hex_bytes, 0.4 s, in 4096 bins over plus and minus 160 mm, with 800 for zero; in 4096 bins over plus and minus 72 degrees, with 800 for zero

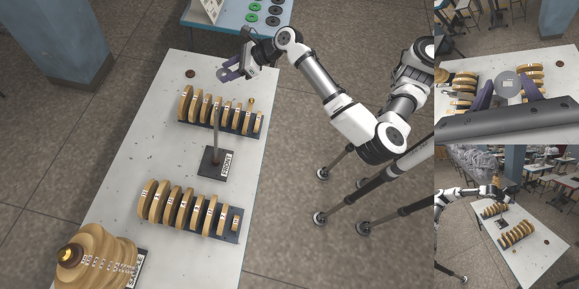R 32 634 621, -76 64 10, 12 0 99, 55. Base. Camera 1057, 1 88 48, 100 -1 0

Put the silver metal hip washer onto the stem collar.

8DF48074982F7FF7D797B800800800
